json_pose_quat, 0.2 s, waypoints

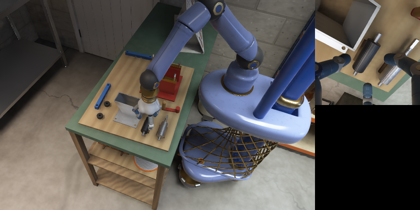R 394 340 80, 0 0 -100, -100 -4 0, 64, tips 0 -40 146, 35 20 146, -35 20 146. Base. Camera 196 891 938, 17 -59 -79, -93 -35 6
{"arm": {"position": [0.394, 0.340, 0.080], "rotation": [0.000, 0.722, -0.692, -0.001], "gripper": 0.064, "thumb": [0.000, -0.040, 0.146], "index": [0.035, 0.020, 0.146], "middle": [-0.035, 0.020, 0.146]}, "base": [0.000, 0.000, 0.000]}

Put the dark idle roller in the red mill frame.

{"arm": {"position": [0.394, 0.340, 0.050], "rotation": [-0.001, 0.722, -0.691, -0.001], "thumb": [0.000, -0.040, 0.147], "middle": [-0.035, 0.021, 0.146]}}
